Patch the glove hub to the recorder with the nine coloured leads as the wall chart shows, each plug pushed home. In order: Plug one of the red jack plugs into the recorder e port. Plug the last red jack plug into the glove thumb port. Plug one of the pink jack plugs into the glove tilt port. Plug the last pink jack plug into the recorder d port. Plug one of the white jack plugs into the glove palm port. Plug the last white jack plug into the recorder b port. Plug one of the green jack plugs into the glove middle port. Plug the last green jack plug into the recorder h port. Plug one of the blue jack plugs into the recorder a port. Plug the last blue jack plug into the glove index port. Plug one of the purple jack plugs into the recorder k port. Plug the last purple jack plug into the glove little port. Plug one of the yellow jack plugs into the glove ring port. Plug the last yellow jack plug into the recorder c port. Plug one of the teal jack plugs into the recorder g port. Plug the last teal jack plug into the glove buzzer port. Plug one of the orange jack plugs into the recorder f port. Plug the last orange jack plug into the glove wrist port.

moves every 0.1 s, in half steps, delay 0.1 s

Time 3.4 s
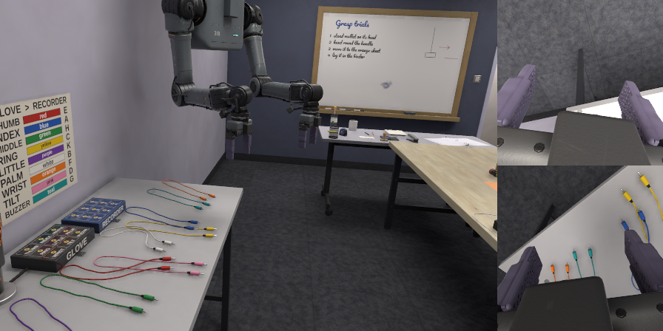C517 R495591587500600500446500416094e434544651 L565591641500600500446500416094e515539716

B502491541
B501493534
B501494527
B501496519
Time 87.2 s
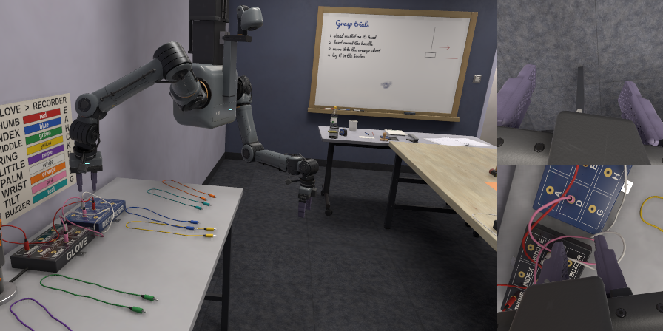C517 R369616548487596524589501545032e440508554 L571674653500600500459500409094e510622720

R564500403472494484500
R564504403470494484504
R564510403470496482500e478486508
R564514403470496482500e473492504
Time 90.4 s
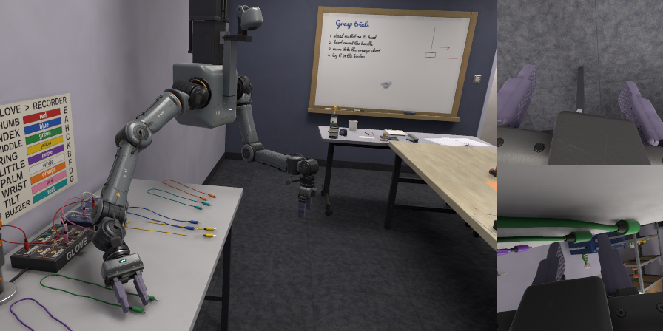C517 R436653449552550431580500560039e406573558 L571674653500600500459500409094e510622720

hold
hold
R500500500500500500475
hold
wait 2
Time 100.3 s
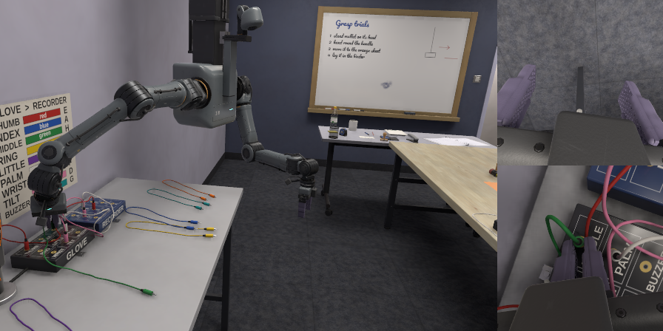C517 R345642533480586547592500540010e409540551 L571674653500600500459500409094e510622720

R506520502497500497500
hold
R505514504
hold
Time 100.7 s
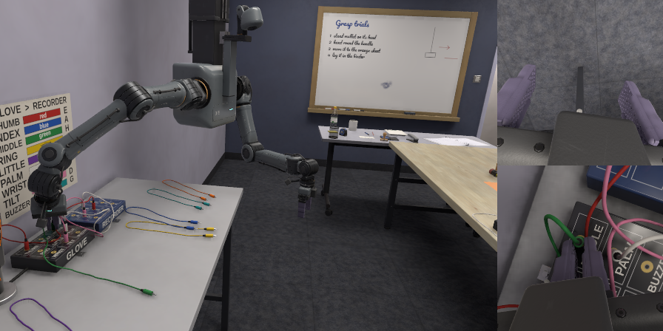C517 R345644533480586546592499540011e409540552 L570674653500600500459500409094e510622720

hold
R504508501498500499500
R502504501498500499512
hold
hold
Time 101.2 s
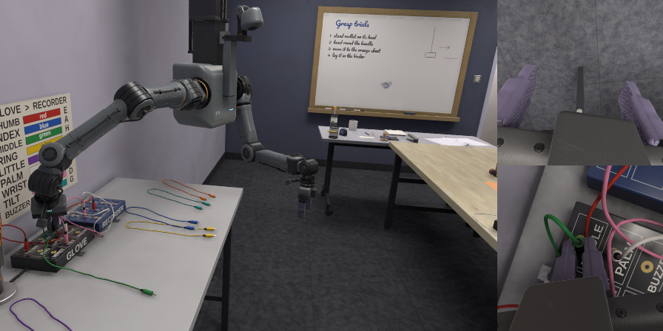C517 R345644533480587546592500540011e409540551 L571674653500600500459500409094e510622720

hold
hold
hold
R500496500
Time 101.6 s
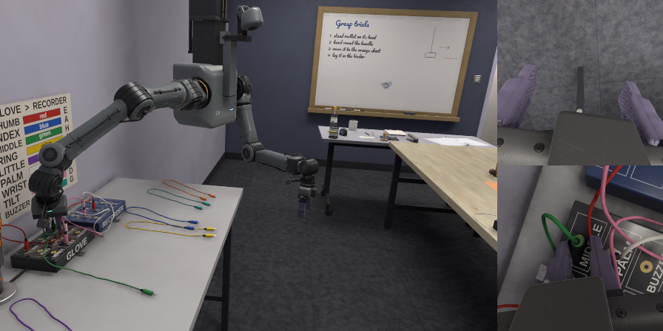C517 R345644533480587546592500540023e409540552 L571674653500600500459500409094e510622720

R501484498502500501500
R502470494
R506448487
R514428484498498499500
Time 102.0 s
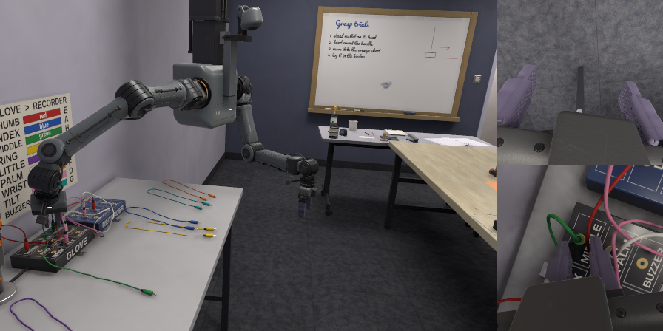C517 R346639532480586546592499540023e410539551 L571674653500600500459500409094e510622720

R524422472491494495500
R535426465484492491503
R547436459477488488500
R556446451473484485504
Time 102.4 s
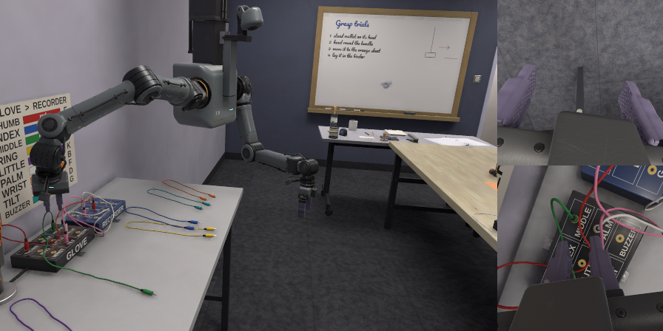C517 R352623526482591537589500545023e417527551 L571674653500600500459500409094e510622720

R566458446472482482500
R571472444472484482500
R576484443474484483500
R578494442475484481503
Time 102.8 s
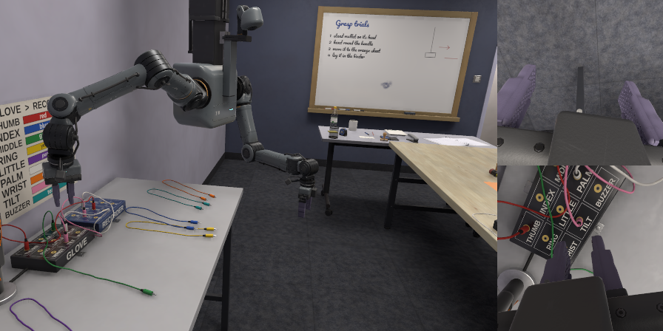C517 R367614514491599514583500556027e426516552 L571674653500600500459500409094e510622720

R580502442473482479500e508474509
R582510443473482479500
R582514445475484479500
R581520447476484477500
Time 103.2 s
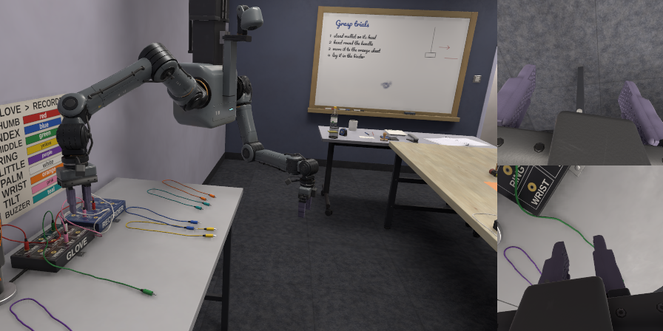C517 R385615501506600494574500567030e428510553 L571674653500600500459500409094e510622720

R581524447477482475500
R578528448477482475503
R578530448477484475500
R578534450479484474500
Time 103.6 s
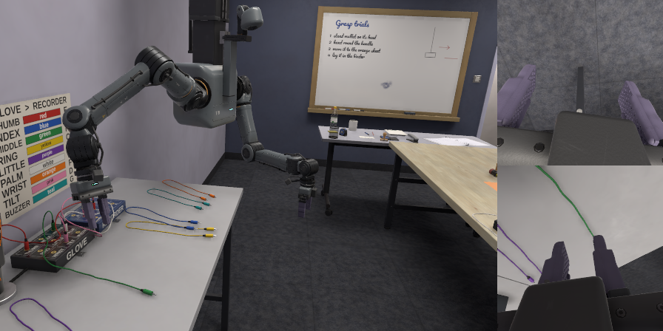C517 R403621489525594479564500576030e426513553 L571674653500600500459500409094e510622720

R577536454480482472500
R574540455480482472500
R571544456482484473500
R571548458482484471500
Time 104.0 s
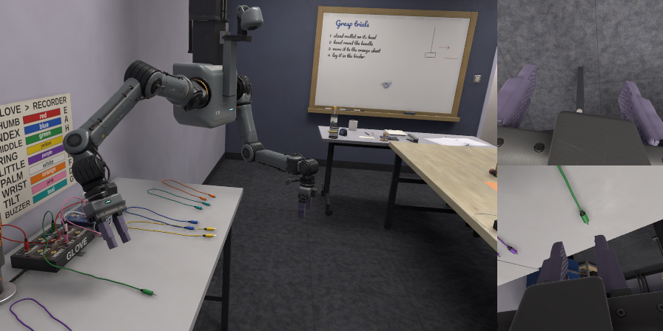C517 R418628480544585471555500584033e418524551 L571674653500600500459500409094e510622720

R568552461484484472500
R562554466484484472500
R549550472484484472500
R535546482487486475500
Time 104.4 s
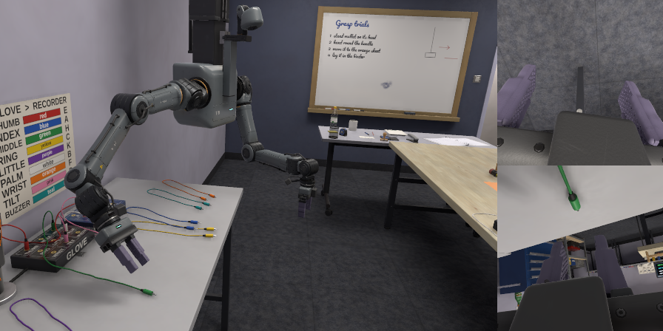C517 R434640470568567469542500591033e405547553 L571674653500600500459500409094e510622720

R520538492493492483500
R509528497496496492500
hold
hold
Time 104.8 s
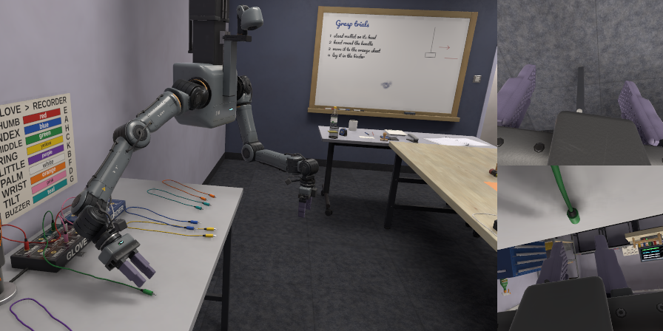C517 R439647468576557470537500593033e404571559 L571674653500600500459500409094e510622720

hold
R499502502
R499504502501500498493
R500510500
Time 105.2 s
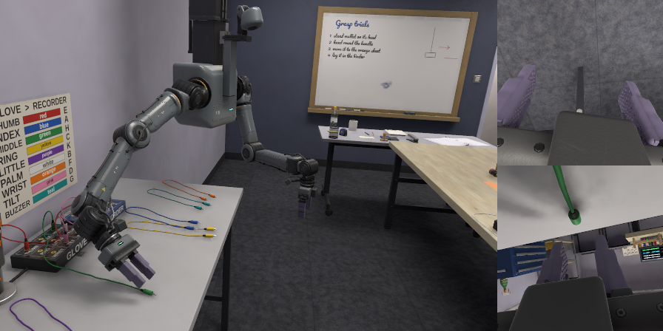C517 R438647468576558470537500593033e404572559 L571674653500600500459500409094e510622720

R502518501500502500500
R502526501500504500500
R500528500500504500500
R500522500
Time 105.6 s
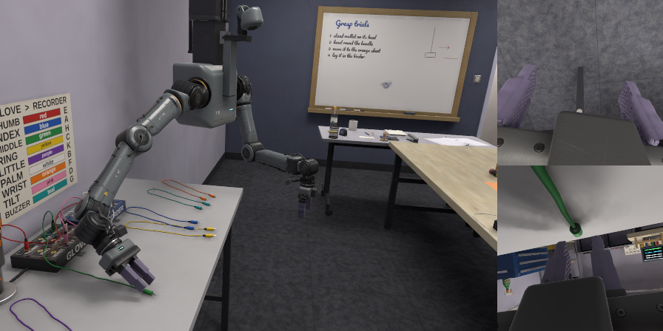C517 R438651468576557469538500593026e406576560 L571674653500600500459500409094e510622720

R498514499500502500500
R499506497
hold
hold
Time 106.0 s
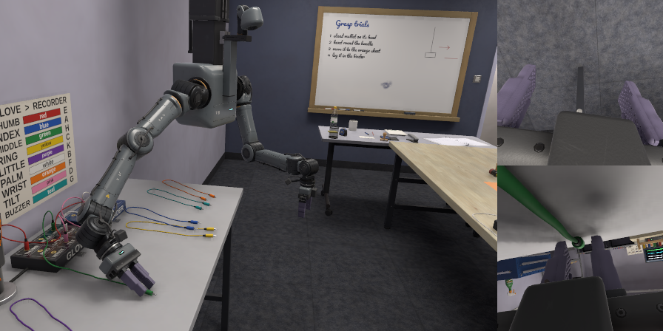C517 R438654468576557468539500592026e406578561 L571674653500600500459500409094e510622720

R500500500500500500474
hold
hold
hold
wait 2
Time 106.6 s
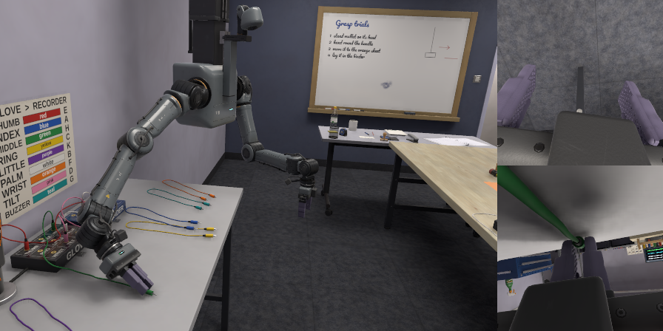C517 R438654468576557468539500592011e406578561 L571674653500600500459500409094e510622720

hold
hold
R497486501501500504500
R494468506504500508500
R485448520507500517500
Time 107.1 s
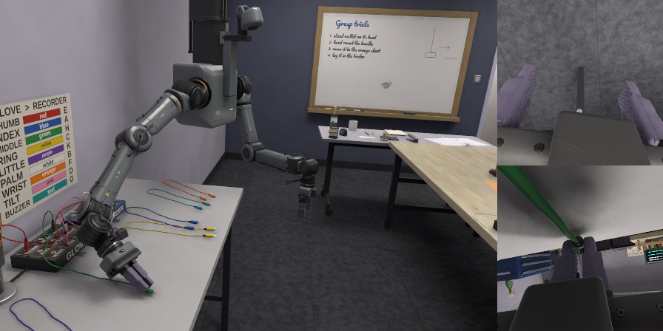C517 R438652469574559468540500592010e405575560 L571674653500600500459500409094e510622720

R477436539509498524500
R468434559514498528500
R462438576516498528500e579350472
R455442584515498530500e580370487
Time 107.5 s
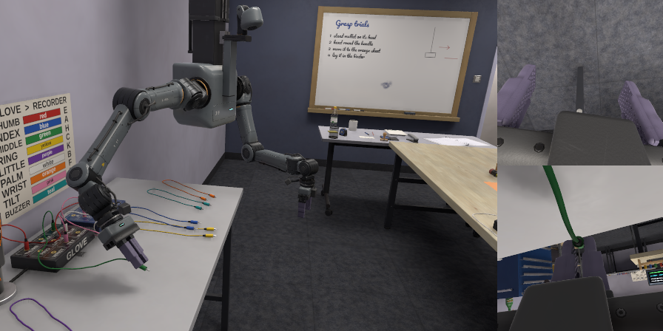C517 R432639479562574473539501592010e408543552 L570674653500600500459500409094e510622720

R448446586515498532500
R443454589516498533500
R444458591516498533500
R444462593515498532500
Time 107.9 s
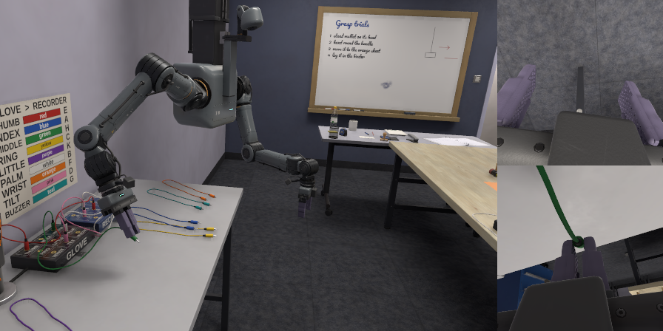C517 R422629495545587481539500592010e427518551 L571674653500600500459500409094e510622720

R443466595515498532500
R442470597516498533500
R442474599516498533500
R442478599515498532500e569488515
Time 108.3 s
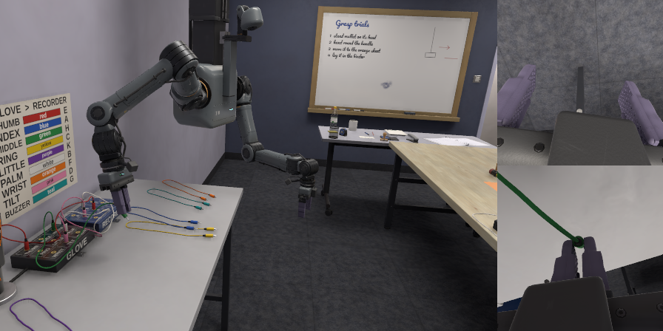C517 R408620519519598492538500592010e445508554 L571674653500600500459500409094e510622720

R439482600515498532500e563498513
R437486601516500535500e562510510
R439492602516500535500
R439498602516498533500
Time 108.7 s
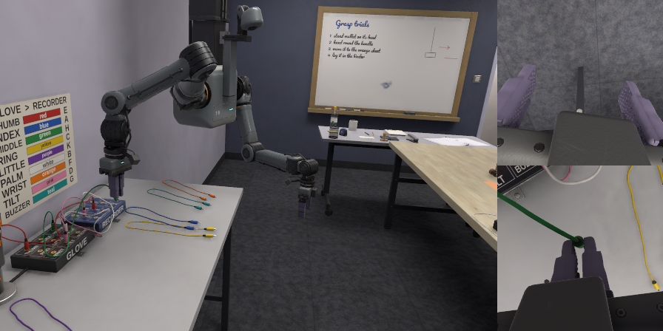C517 R395616540494600501538501592010e459508557 L571674653500600500459500409094e510622720

R439504602516498533500
R438514597515500532500
R441526594515500532500
R448544588514498534500
